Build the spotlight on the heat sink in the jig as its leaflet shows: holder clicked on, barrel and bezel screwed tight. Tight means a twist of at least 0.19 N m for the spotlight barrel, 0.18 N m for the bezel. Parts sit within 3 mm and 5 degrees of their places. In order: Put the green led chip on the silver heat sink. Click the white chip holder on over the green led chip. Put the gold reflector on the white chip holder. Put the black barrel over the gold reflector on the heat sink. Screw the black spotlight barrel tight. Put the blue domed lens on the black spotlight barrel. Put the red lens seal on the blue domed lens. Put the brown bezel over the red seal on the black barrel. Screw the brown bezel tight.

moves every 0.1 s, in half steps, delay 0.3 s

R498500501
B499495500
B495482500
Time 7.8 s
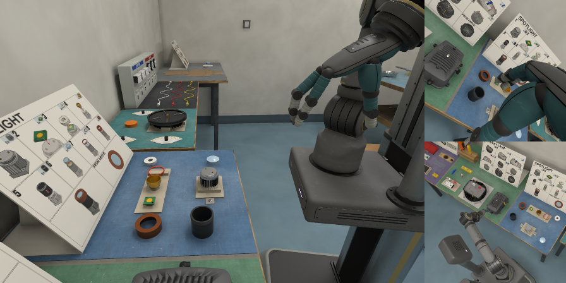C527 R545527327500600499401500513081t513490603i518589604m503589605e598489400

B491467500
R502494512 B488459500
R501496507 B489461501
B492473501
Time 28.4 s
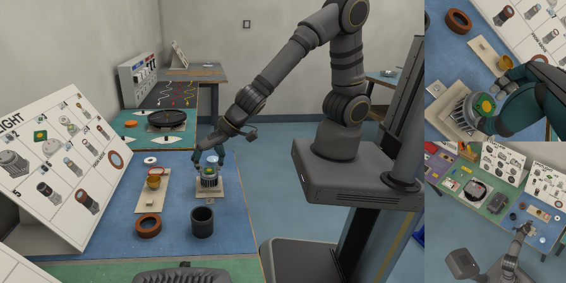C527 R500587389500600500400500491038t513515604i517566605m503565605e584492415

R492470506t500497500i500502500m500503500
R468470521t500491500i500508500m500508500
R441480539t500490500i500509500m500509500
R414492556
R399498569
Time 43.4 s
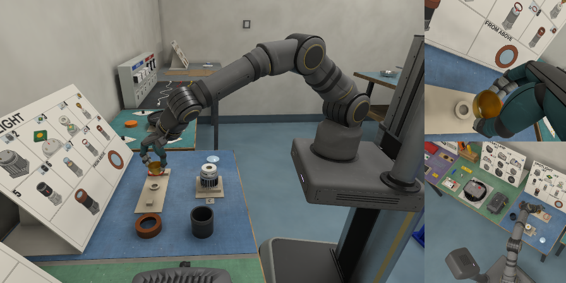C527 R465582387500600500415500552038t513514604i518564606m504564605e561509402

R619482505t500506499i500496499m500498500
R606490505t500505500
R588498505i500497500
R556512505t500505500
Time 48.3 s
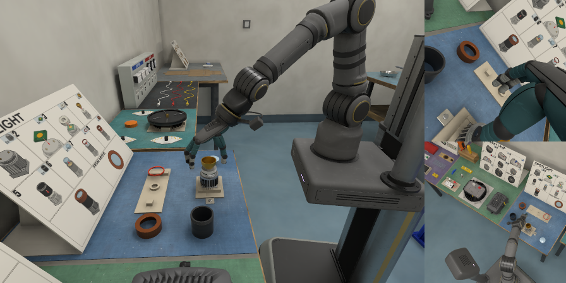C527 R499575375501600501403501474070t512498604i518580606m503581606e586492414

R491506442496404498500e407552551
R492508444496406498500
R493512448496410498500
R496516454499414498500
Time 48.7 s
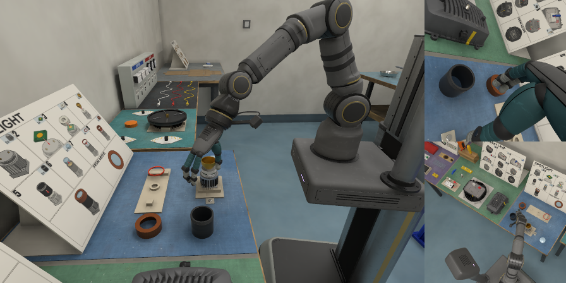C527 R498577365500600502432501427070t512498604i518580606m503581606e575496420

R498520460499418498500
R499522467500422500500
R498524476500428500500
R497526484500436500500
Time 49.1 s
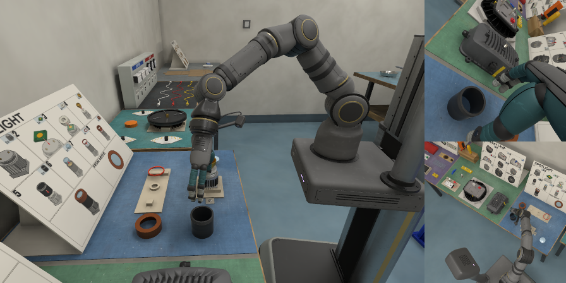C527 R497578355500600501481501402070t512498604i518580606m503581606e559507425

R499526493500452500500
R500526497500468500500
R500518500500484500500
hold
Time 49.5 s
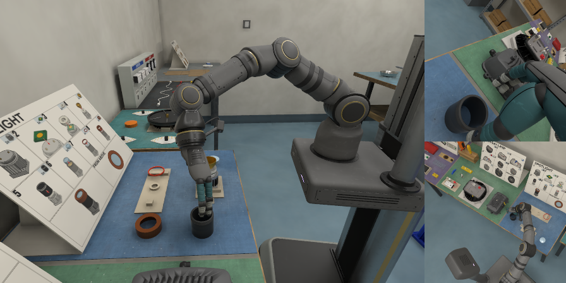C527 R496583350500600501526501404070t512498604i518580606m503581606e548521420

R501502502500498500500
hold
hold
hold
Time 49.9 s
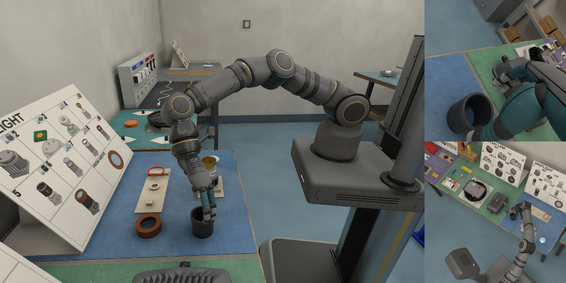C527 R496586350500600501540501408070t512498604i518580606m503581606e545526417

hold
R500496503
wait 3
R501516502
R503532500
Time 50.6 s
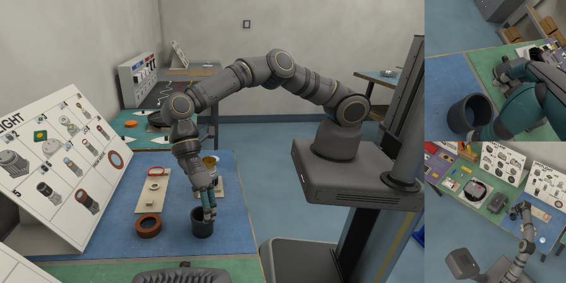C527 R496586350500600501540501408070t512498604i518580606m503581606e546526417

R503544500
R500540500t500503500i500499499m500498499
R500530500t500504501i499500500m500499500
R498518501t501514501i499493501m500496500
R500510503t500505500i500496500m500496500
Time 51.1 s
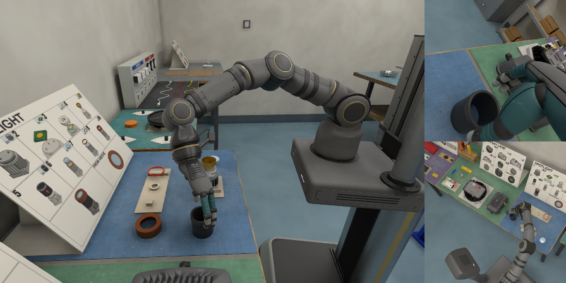C527 R496591350500600501540501408070t512498604i518580606m503581606e545527418

Rt500507499i500491499m500490500
Rt500495499i500492499m500495500
R501498502i500497500m500495500
Rt500503500i500498500m500499500
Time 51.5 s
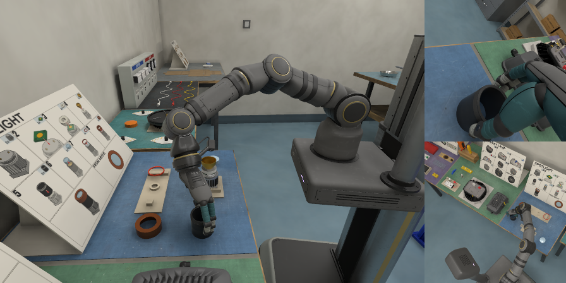C527 R496595350500600501540501408057t513507605i517576606m503577605e544529417

Rt501518499i500492500m500495500
Rt502531495i500483497m500492498
R501496502t502532493i500480496m500490498
R500492503t501525495i499482497m500492499
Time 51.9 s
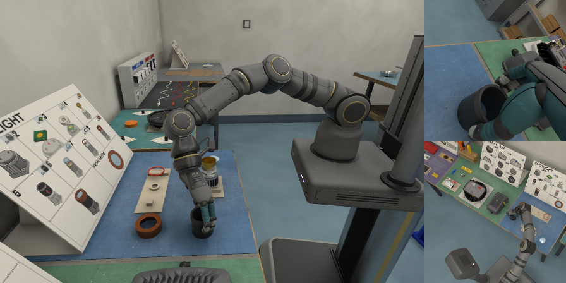C527 R496595350500600501540501408053t513504604i518570605m503571605e544529418

R500484503t501522496i499484498m501492499
R500466503t501517497i499488498m501494499
R501446502t501512498i499491499m501496499
R500432500t501509499i499493499m500497499
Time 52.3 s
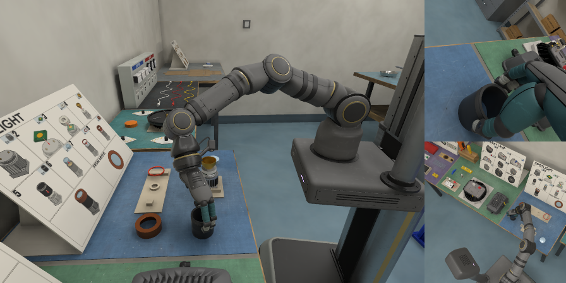C527 R496595350500600501540501408045t513511605i518568605m503569605e544529418

R500430500t501507500i499495500m500498500
R500442500t501507500i499496500
R500458500i500494500
R501476502t500511499i500492499m500497499
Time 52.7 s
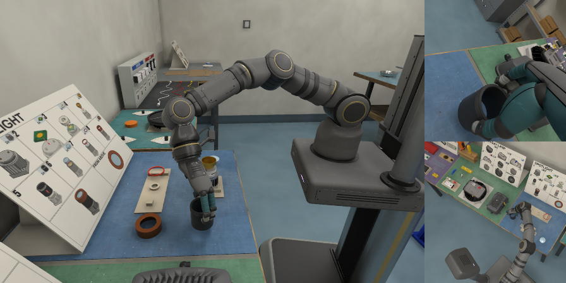C527 R496587350500600501540501408046t513510604i518568605m503569605e545526418

Rt500514498i500490499m500496499
Ri499490499
hold
Rt501512499i499492500
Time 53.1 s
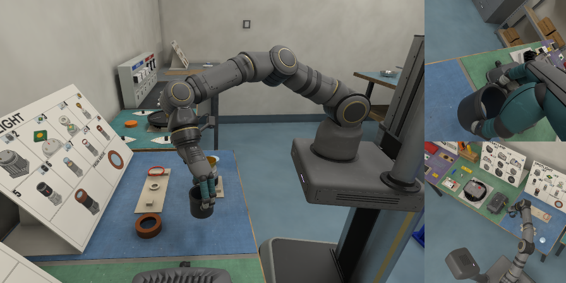C527 R496579349500600501540501408047t513509605i518569605m503569605e547524417

Rt501511499m501497500
Rt501510499i499493499
R501488507500494500500i499492499
R501472517500482500500
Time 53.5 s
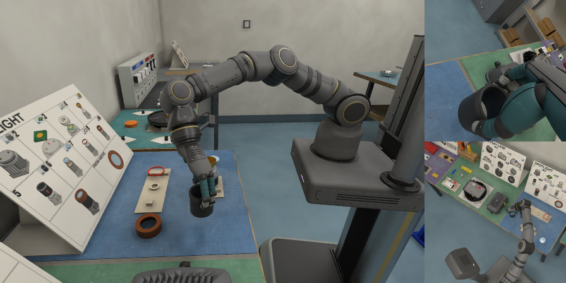C527 R496579350500600501540501408046t513510604i518568605m503569605e547524417

R504458539500468500500
R506452563500458500500
R509456592500452500500
R511462613502448499500
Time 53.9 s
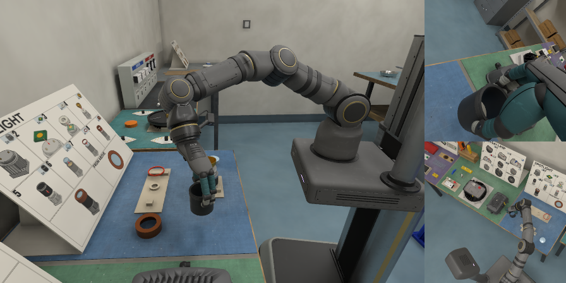C527 R497577351500600501544501410047t513510604i517569605m503569605e547524417

R513470625502446499500
R513478625502446499500
R512486615502448499500
R510494599502452499500
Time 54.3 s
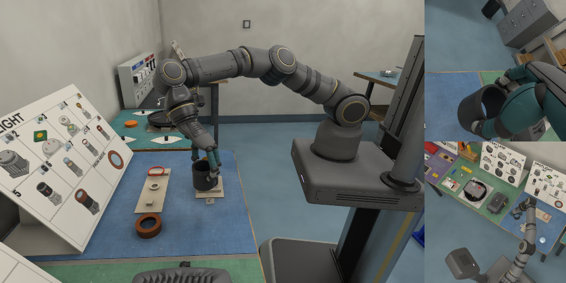C527 R498569367499600501569501428047t513510604i517569605m503569605e547523421

R506504573502462499500
R505516543502474499500
R503520519502486499500
R502514506
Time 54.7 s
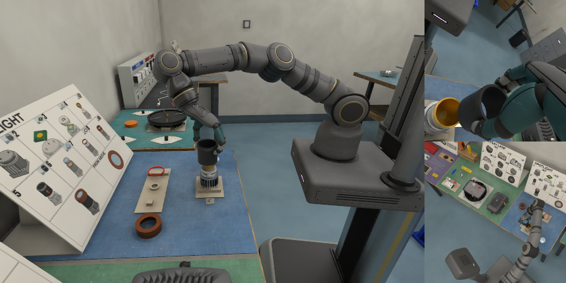C527 R499567384499600501586501449047t513510604i517568605m503569605e547523425

Rt500510499i500493499
R500500503
hold
hold
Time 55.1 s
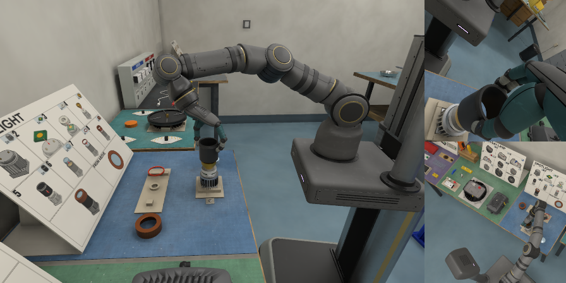C527 R500570389500600501592501460047t513510604i517568605m503569605e547524426

R500500503497500500500
R500502503496500501500
R500504503496500501500
R498506501
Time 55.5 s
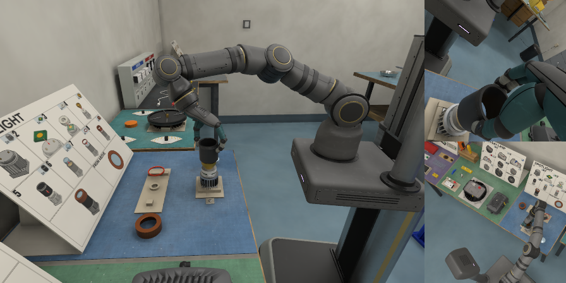C527 R500570390500600502592501460047t513509604i518568605m503569605e547524426

R500506500
R501506502
hold
hold
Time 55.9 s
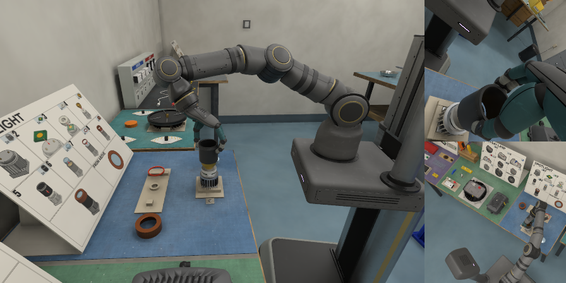C527 R499571390499600499592500460047t513509604i518568605m503569605e547524427

hold
R501506502498500501500
R501514502
R501522502
R500528500498500501500
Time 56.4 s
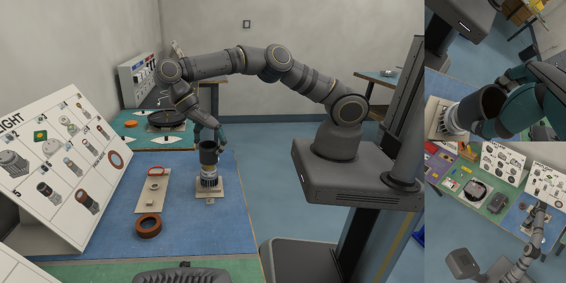C527 R500572390499600499592500460047t513509604i518568605m503569605e547524427

R500528500
R498526501
R500522503
R500518503
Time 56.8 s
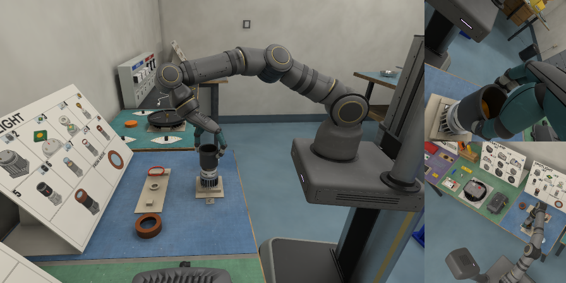C527 R500575390499600499592501460047t513509604i518568605m503569605e547524428

R501514502
R501510502
hold
hold
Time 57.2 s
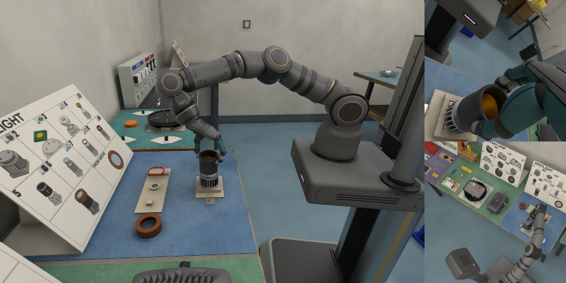C527 R499580390498600498592501460047t513509604i518568605m503569605e546525429

hold
hold
hold
R500500503500508500500
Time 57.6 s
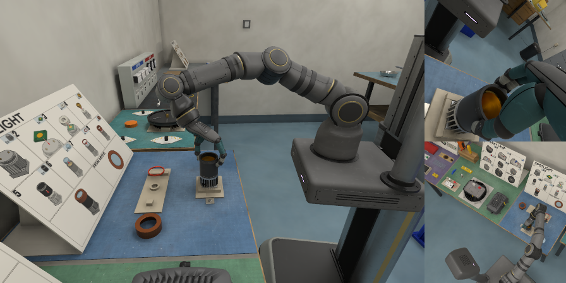C527 R500581390498600498592501460047t513510604i518569605m503569605e546526429

R501500502501546502500
R501500502501590502500
R503498500500622500500
R501498502499634498500
R500500500499638498500
R500500500499638498500
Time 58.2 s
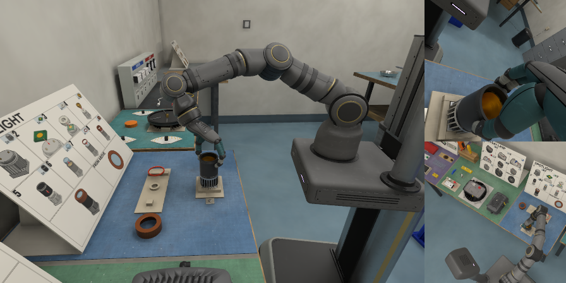C527 R500581390497600500574502433047t513510604i518569605m504569605e552518437

R500500500499636498500
R498500501499630498500
R498500501499618498500
R500500503497604500500t502510499
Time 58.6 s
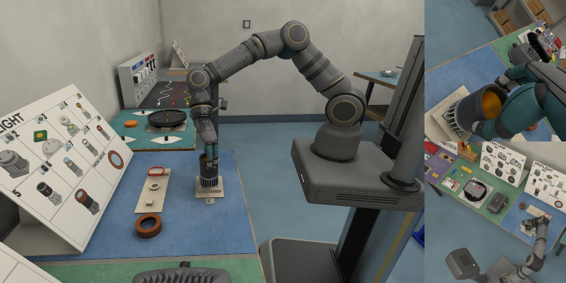C527 R500581389499600501501501400047t512509604i518568605m504569605e567504440

R500500503498588501500
R498500504500578500500
R498502501500572500500
R498502501500570500500
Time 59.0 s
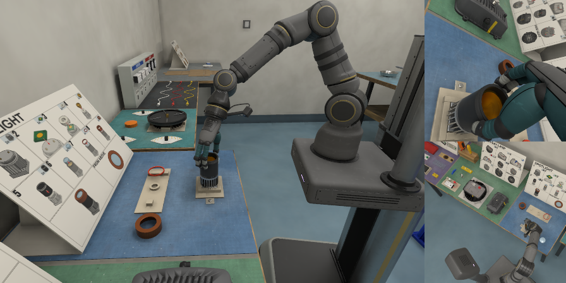C527 R500581389500600501436501423047t513510604i518569605m504569605e580494431

R498500501500568500500
R498500501500566500500
R498500501500566500500
R498500501500568500500
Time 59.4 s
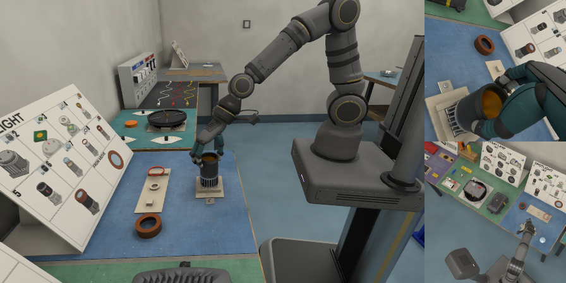C527 R500582389501600500409501458046t514510604i518569605m504569605e585492421

R497500503500570500500
R497500503501574502500
R498500504501584502500
R498500504501596502500
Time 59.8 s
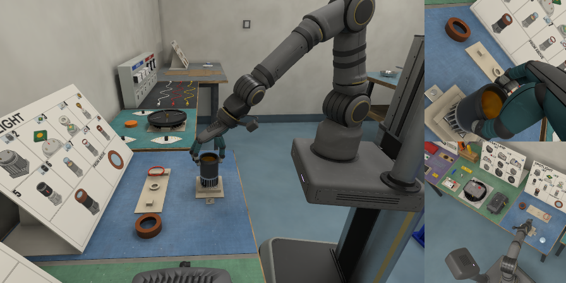C527 R500582389501600499400501497046t513510604i518569605m504569605e587492414

R497500505501610502500
R495500504500622500500
R497500505500630500500
R498502504500634500500
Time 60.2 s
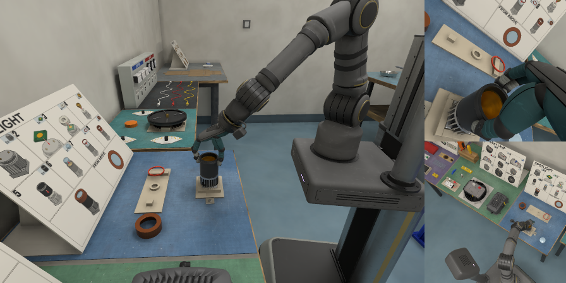C527 R500581389500600499408501540047t514510604i518569605m504569605e585493409

R500502503502636499500
R500502503500636500500
R501502504500636500500
R501502504499632498500
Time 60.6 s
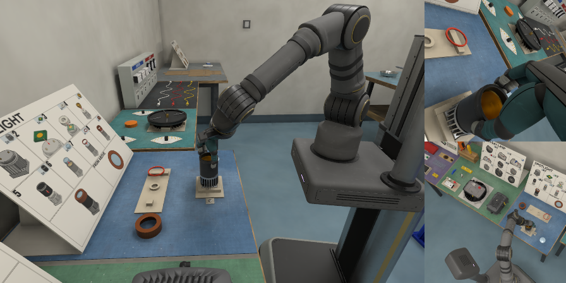C527 R499581389499600499471501596047t513509604i518568605m504569605e572504395

R499500506499594498500t502509500i499494500m500498499
R498500504499550498500
hold
Rt502512499i499493499m501497499
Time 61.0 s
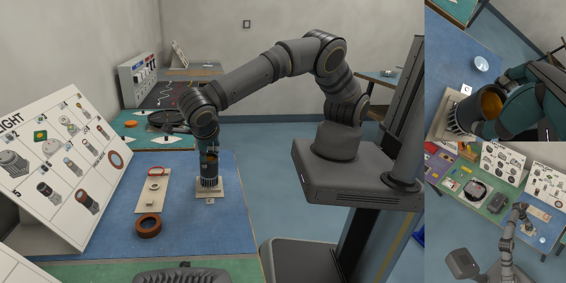C527 R499582389498600500550500587047t513509604i518568605m504569605e559517392

Rt502514499i499491499
R500502503t502512499i499493499
Rt501504500i500497500m500499500
R500500503500494500500t500499500i500501500m500501500
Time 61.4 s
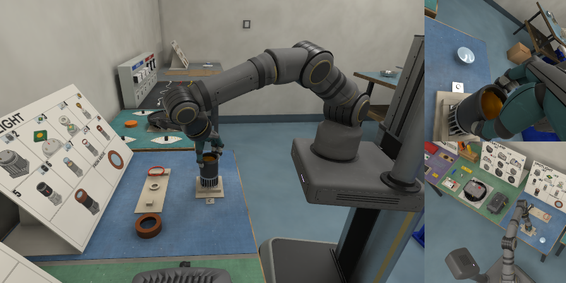C527 R499582390499600500561500579047t513509604i517568605m504569605e558519393

R498500501500458500500t500499500i500502500m500502500
R498500501500416500500t500498500i500502500m500502500
R500500500500382500500t500498500i500503500m500503500
R502498499500368500500t500495500i500506500m500505500
R502496499502364499500t500493500i500507500m500506500
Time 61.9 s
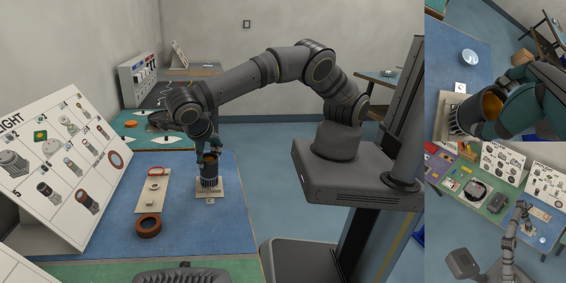C527 R499582390499600500550501587050t513507604i517569605m504570605e559518392

R500496497502364499500t500495500m500505500
R500498497500364500500t500498500
R503498497500366500500
R504500499500366500500
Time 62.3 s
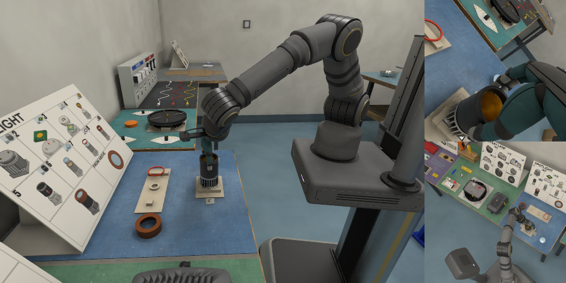C527 R499582389500600500474500597062t513501605i517576605m504576605e571505395

R504500499500368500500
R503498500498386501500
R501498502497410500500
R500498503497426500500
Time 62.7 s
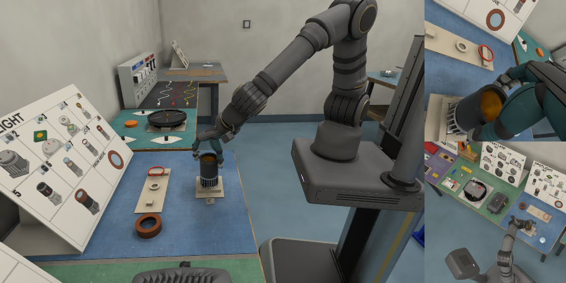C527 R499582389501600500412500547064t513501605i517577605m504577605e583495405

R498498504500434500500
R498498504498436501500
R498498504498436501500
R498498504498436501500
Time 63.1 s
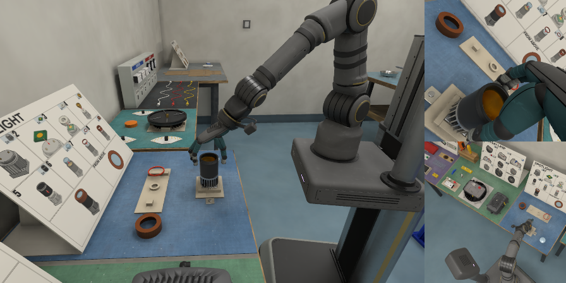C527 R500582389501600500401501487064t513501605i517577605m504577605e587491415

R498496501500436500500
R500498500499420498500e461518569
R499498498499398498500
R497496503497378500500
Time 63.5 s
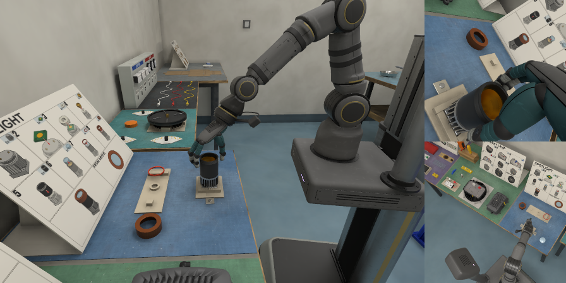C527 R500582389501600501413501451064t513501605i517577605m504577605e584492423

R497496503496368501500
R498498504497364500500
R499500506499364498500
R501502507502364499500
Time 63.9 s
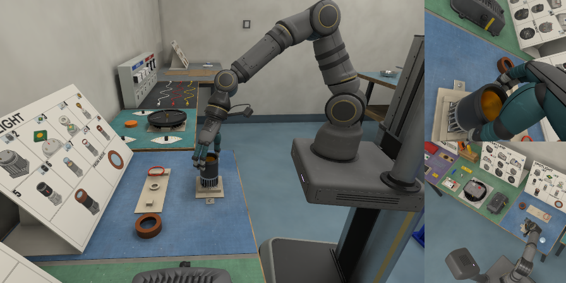C527 R500581389501600501453501412064t513501605i517577605m504577605e577496433

R499504506502366499500
R501504504502366499500
R501504504503366500500
R501504504504384499500
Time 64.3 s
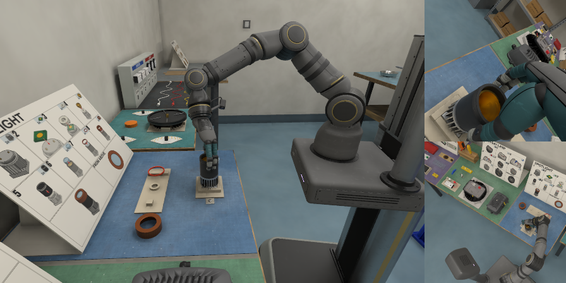C527 R500581389500600500533500405064t513501605i517577605m504577605e560510441

R501502502504412499500i500499500m500499500
R501502502504446499500t500506500i500495500m500495500
R501502502504472499500t500510500
R501500502503488500500t500505500i500495500m500495500
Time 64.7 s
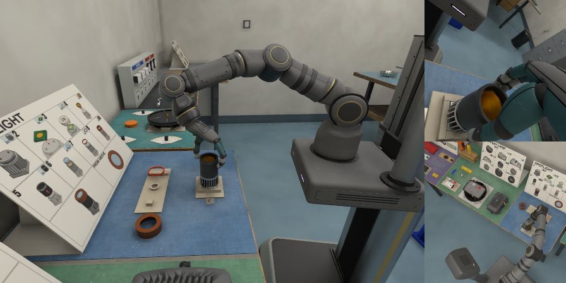C527 R499581390499600499591500458064t513501605i517577605m504577605e546526429

R501500502t500504500i500495500m500495500
Rt500503500i500495500m500495500
Rt500505500i500497500m500499500
Rt501517498i500490499m500496499
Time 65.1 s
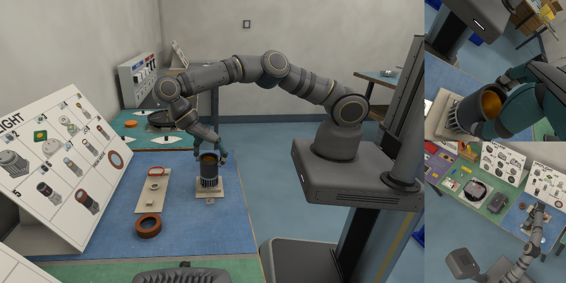C527 R500581390500600500596501470051t513508605i517571605m504571605e545528426

Rt502529494i500482498m500492499
Rt502530493i500481497m500490498
Rt502528494i500480497m500489499
R501500502t502522496i499484498m500491499
Rt502517497i499488498m500494499
Rt501513498i499491499m500496499
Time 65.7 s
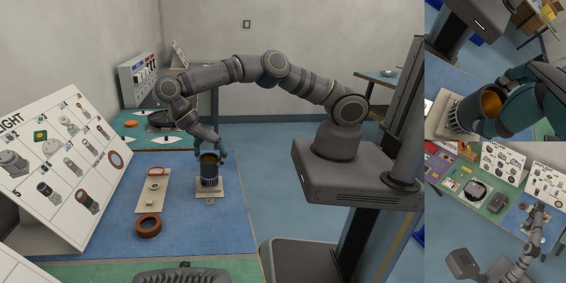C527 R500581390499600501596501470045t512511604i518569605m504569605e545527426

Rt501510499i500493500m500497500
R500500503t501508500i500495500m500498500
Rt501507500i500496500
R500500503500510500500i500495499
R501502502500548500500t502512499i500492499m500496499
R501502502500590500500t502515498i500490499m500495499
R501500502500620500500t502516498
R500500500500630500500t502515498
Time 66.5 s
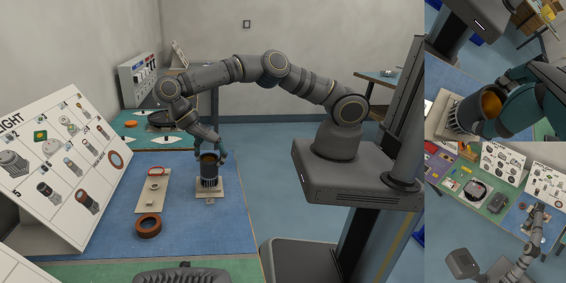C527 R500581390500600501595501469047t512509605i518569605m503569605e545527426

R500500500497632500500t502514498
R500500500497632500500
R500500500497632500500t502512499i499492500
R500500500500628500500
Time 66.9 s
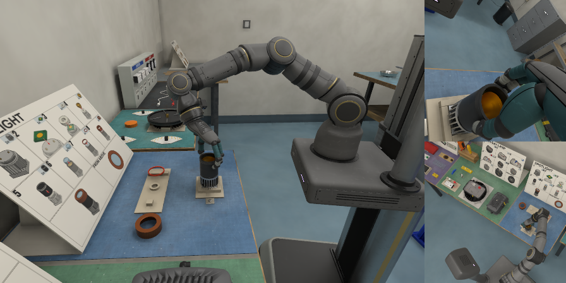C527 R500582390500600502560502420046t512510605i518569605m503569605e552518437

R500500500500620500500t501511499m501496500
R498500501500610500500i499493499
R498500504498596501500
R498500504501584502500
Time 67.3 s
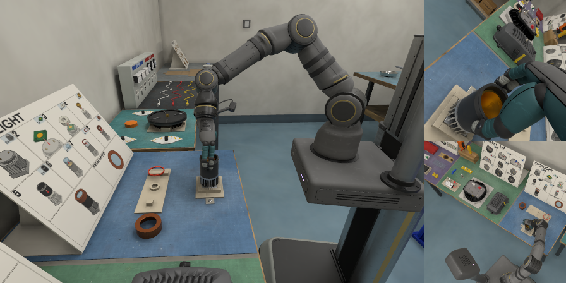C527 R500582389501600501476501403046t513510605i518569606m503569605e571500438

R498502504501574502500
R498500501500568500500
R498502501500566500500
R498502501500564500500
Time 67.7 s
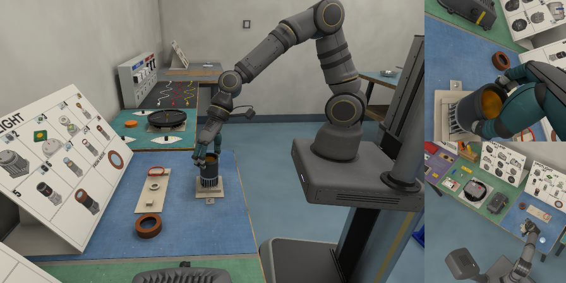C527 R500582389501600500431501428047t513510605i518569605m504569605e579495431

R498500501500564500500
R498500501500564500500
R498500501500566500500
R497500503501568502500
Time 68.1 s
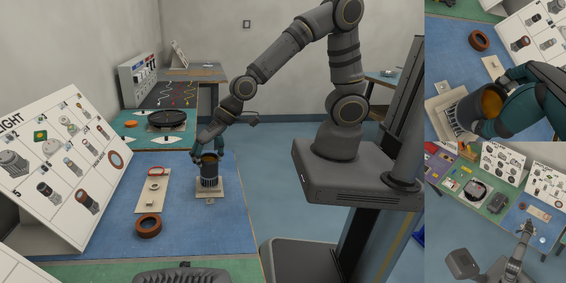C527 R500582389501600500406501466046t513510605i518569605m504569605e586492419

R497500503501572502500
R495500504503576500500
R497500505503588500500
R497500505501600502500
